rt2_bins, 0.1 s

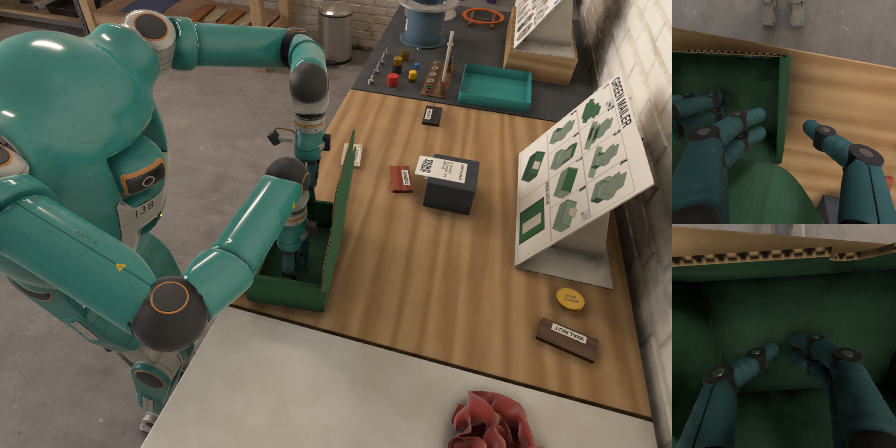R 436 -27 19, 1 3 -100, -1 100 3, 11, tips 0 -15 145, 12 14 147, -12 14 146. L 430 123 101, 1 -10 -100, -2 99 -10, 41, tips 0 30 144, 12 -28 146, -12 -28 145. Base. Camera 631 -620 742, -14 71 -70, 98 20 1

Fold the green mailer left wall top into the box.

0 128 128 128 128 128 128 216 128 128 128 128 128 128 128 128 128 128 127 128 128 128 128 175 128 128 128 128 127 129 128 128 128 128 128 128
